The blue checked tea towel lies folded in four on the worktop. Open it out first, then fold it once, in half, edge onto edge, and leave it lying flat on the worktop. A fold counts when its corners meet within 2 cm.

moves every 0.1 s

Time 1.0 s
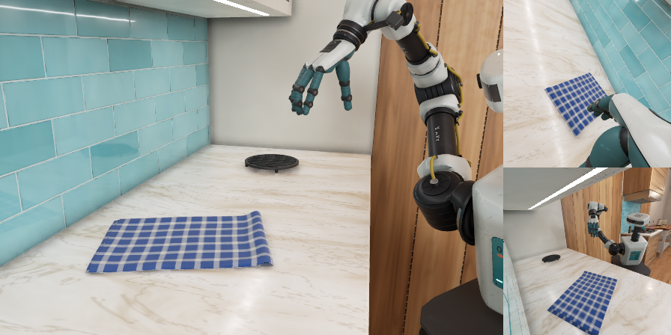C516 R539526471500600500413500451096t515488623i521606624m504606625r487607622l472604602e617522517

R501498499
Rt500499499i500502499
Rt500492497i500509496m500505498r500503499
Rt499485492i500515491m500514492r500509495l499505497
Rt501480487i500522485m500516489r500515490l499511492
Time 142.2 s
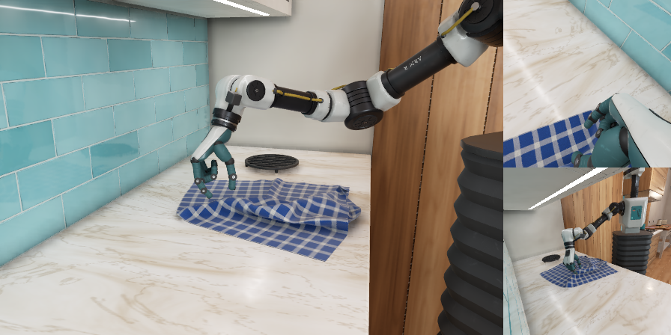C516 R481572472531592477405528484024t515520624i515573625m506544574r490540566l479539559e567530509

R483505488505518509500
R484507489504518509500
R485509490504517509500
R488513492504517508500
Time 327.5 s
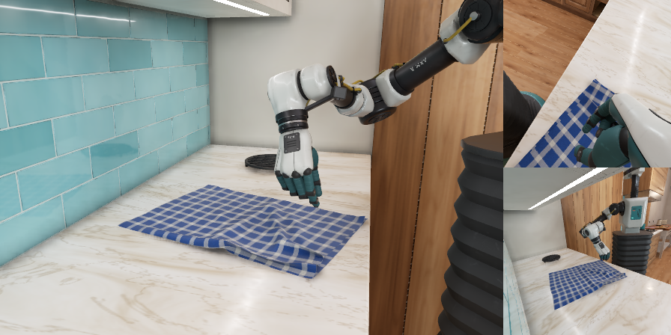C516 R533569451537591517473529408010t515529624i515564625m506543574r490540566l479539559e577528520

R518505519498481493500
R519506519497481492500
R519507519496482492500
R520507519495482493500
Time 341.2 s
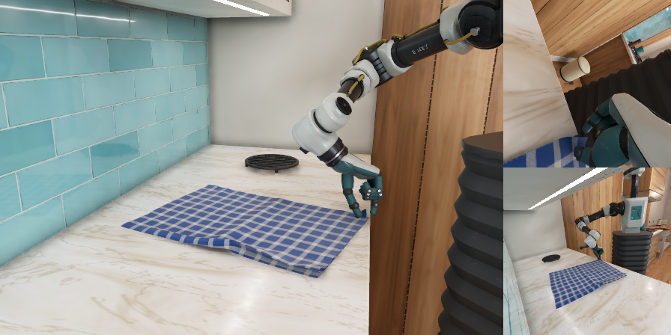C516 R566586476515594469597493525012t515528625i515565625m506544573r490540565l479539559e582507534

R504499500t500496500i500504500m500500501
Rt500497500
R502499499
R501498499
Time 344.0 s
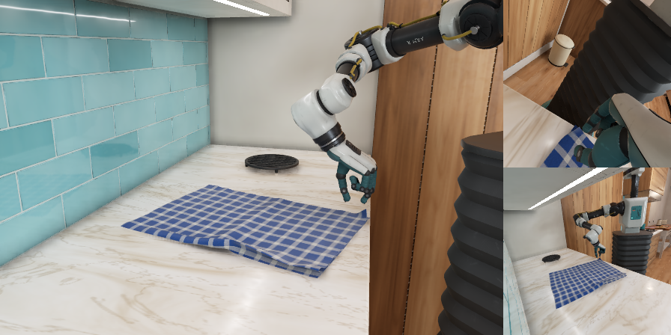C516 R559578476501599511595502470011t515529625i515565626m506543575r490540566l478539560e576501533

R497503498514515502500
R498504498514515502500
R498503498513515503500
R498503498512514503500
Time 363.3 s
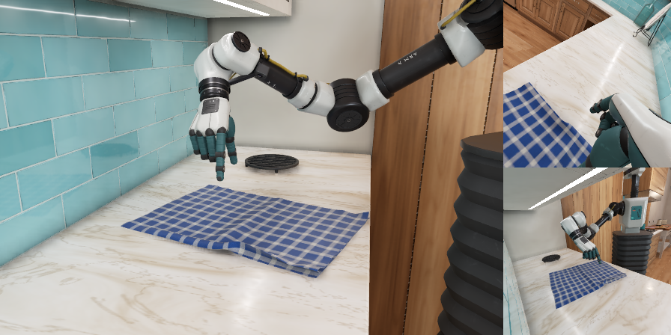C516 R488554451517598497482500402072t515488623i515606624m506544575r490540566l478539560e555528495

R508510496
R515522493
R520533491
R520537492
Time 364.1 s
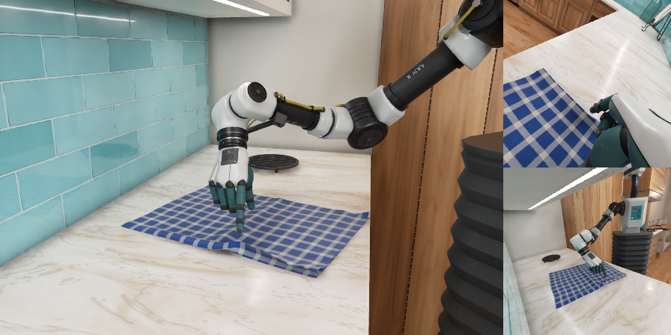C516 R497579447518598497482500402072t515488623i515606624m506544575r490540566l478539560e566539496

R501518499
R501514499
R501511499
R501508500
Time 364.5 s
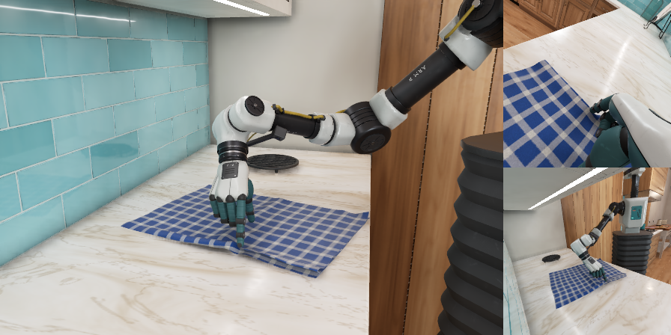C516 R497585447518598497482500402072t515488623i515606624m506544575r490540566l478539560e567541494

R501505500
R501503499
R501501499
hold
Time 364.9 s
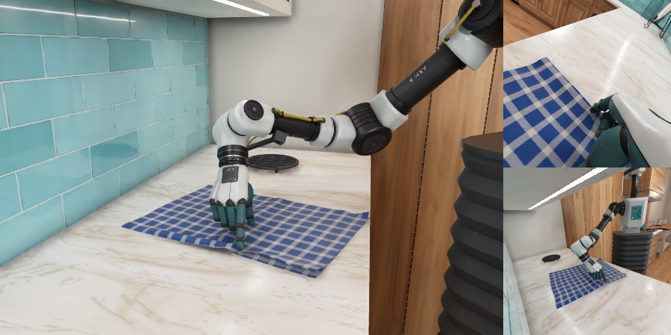C516 R497587447517598497482500402072t515488623i515606624m506544575r490540566l478539560e567542493

hold
hold
R501492500
R501485500
R501476499
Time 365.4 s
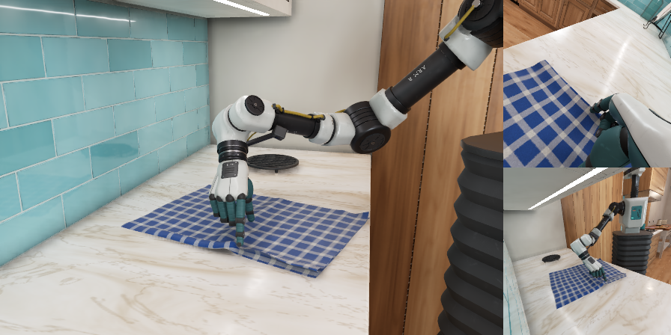C516 R497585447517598497482500402072t515488623i515606624m506544575r490540566l478539560e567541494

R502468499
R501458499
R501452500
R501449500
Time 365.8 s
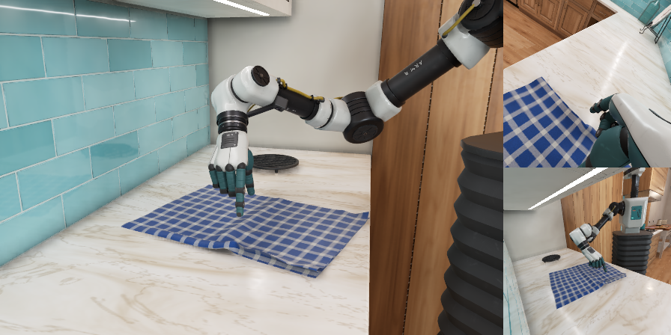C516 R497567447517599497482500402072t515488623i515606624m506544575r490540566l478539560e564536499

R501450499
R502455499
R501460499
R501468499
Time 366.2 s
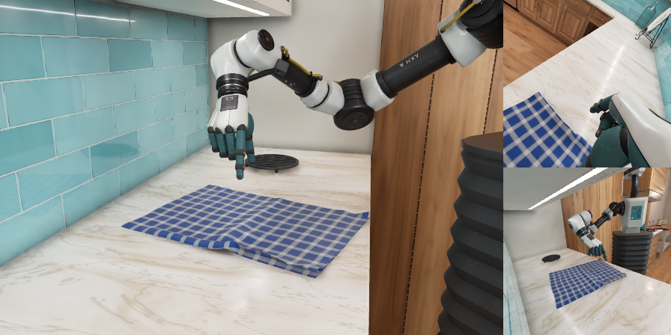C516 R497550447517599497482500402072t515488623i515606624m506544575r490540566l478539560e560529502

R501477499
R502487499
R501494500
hold
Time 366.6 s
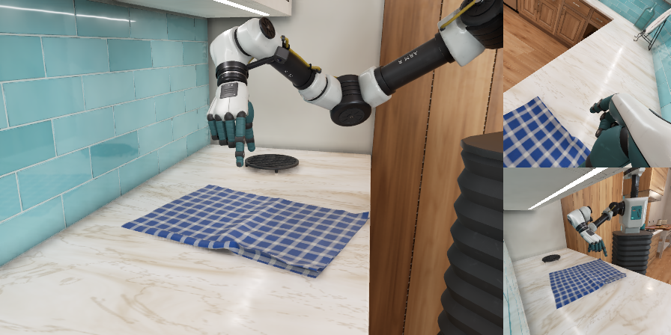C516 R497546447517598497482500402072t515488623i515606624m506544575r490540566l478539560e559527503

hold
hold
hold
hold
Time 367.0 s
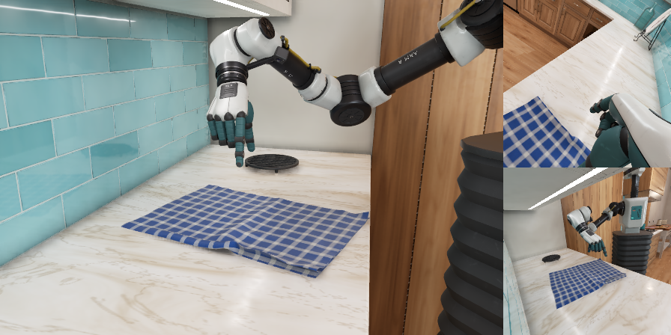C516 R497546447517598497482500402072t515488623i515606624m506544575r490540566l478539560e558527503

hold
hold
hold
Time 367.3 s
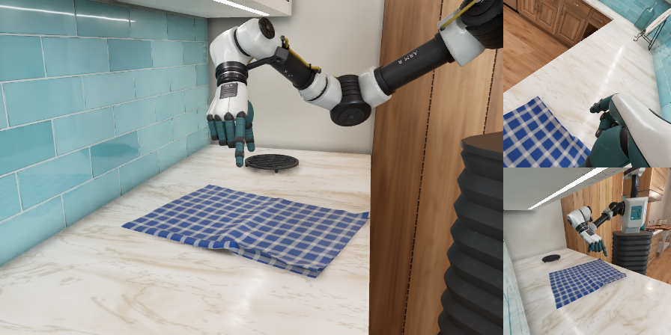C516 R497546447517598497482500402072t515488623i515606624m506544575r490540566l478539560e558527503

hold
hold
hold
hold
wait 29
done
